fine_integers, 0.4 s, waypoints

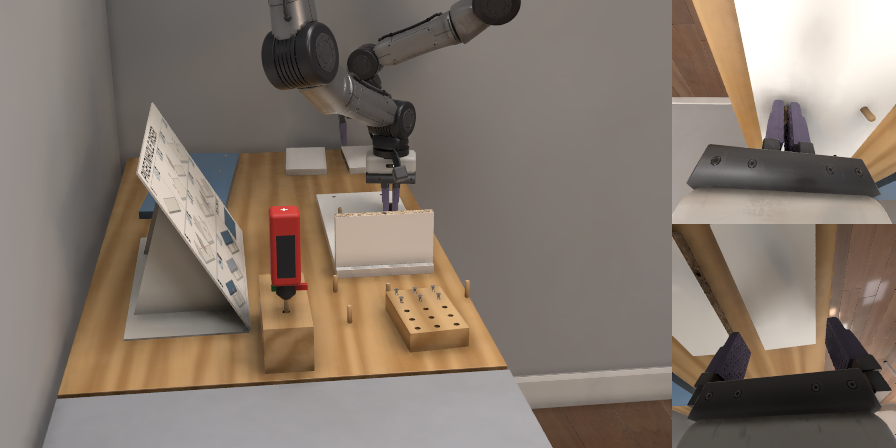R 246 -276 850, 0 0 -100, -69 -73 0, 94. L -23 -15 818, 0 0 -100, 81 59 0, 6. Base. Camera -1131 1452 1477, 61 -71 -36, -76 -65 -1
24645,-27628,84977,29164,-11638,67,9400,-2273,-1504,81827,14228,27990,-37,622,0,0,0

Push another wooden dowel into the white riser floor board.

24633,-27638,84985,29163,-11637,67,9400,-2256,-1530,81743,14224,27985,-39,1622,-9,0,1
